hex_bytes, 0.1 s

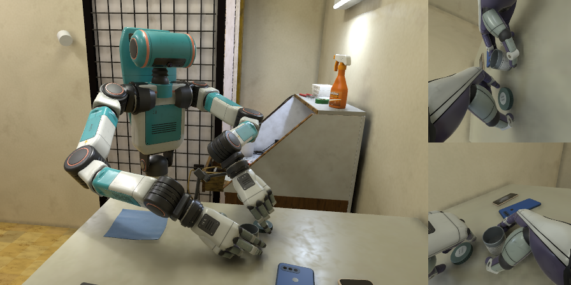R 87 405 621, 64 62 46, 58 0 -81, 70, tips 15 5 122, 24 90 123, 6 90 123, -9 32 78, -18 32 71. L 134 406 705, 46 88 12, -25 0 97, 40, tips 15 -7 122, 15 -88 122, 6 -36 87, -9 -31 78, -18 -32 70. Camera 426, 1 27 96, 100 -2 0

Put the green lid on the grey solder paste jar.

8008008018008008003EC80080080080080080080080080080080080080080080080D7F8811800800800923800800800800800800800800800800800800800800800
